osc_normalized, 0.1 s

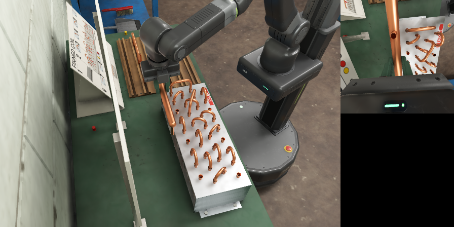R 666 -19 227, -7 -2 -100, -93 37 6, 21. Base. Camera 1034 532 926, -37 -50 -78, -81 58 1

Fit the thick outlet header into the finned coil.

[0.017, 0.141, 0.019, 0.002, -0.033, -0.001, 1.00, 0.000, 0.000, 0.000]
